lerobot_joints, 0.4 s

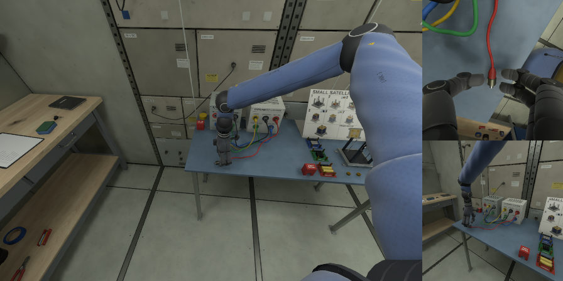R joints 101 31 -126 106 -58 2 -23, 719 -171 37, -1 2 -100, -100 -9 1, 28, tips 0 -26 159, 15 25 160, -15 24 160. Torso joints 756. Base. Camera 136 -22 760, 71 -11 -70, -16 -99 -1
{"j1.pos": 101.1, "j2.pos": 31.3, "j3.pos": -126.0, "j4.pos": 105.6, "j5.pos": -57.9, "j6.pos": 2.0, "j7.pos": -23.2, "grip.pos": 19, "thumb_x.pos": 0.0, "thumb_y.pos": -26.1, "thumb_z.pos": 158.8, "index_x.pos": 15.2, "index_y.pos": 24.9, "index_z.pos": 160.0, "middle_x.pos": -15.2, "middle_y.pos": 24.4, "middle_z.pos": 159.8, "t1.pos": 756.4, "forward.pos": 0.0, "left.pos": 0.0, "turn_left.pos": 0.0}

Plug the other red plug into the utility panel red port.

{"j1.pos": 100.9, "j2.pos": 31.0, "j3.pos": -126.7, "j4.pos": 105.4, "j5.pos": -57.0, "j6.pos": 0.9, "j7.pos": -28.2, "grip.pos": 19, "thumb_x.pos": 0.0, "thumb_y.pos": -25.7, "thumb_z.pos": 158.9, "index_x.pos": 15.2, "index_y.pos": 26.0, "index_z.pos": 160.0, "middle_x.pos": -15.2, "middle_y.pos": 24.3, "middle_z.pos": 159.9, "t1.pos": 756.4, "forward.pos": 0.1, "left.pos": 0.1, "turn_left.pos": 0.0}
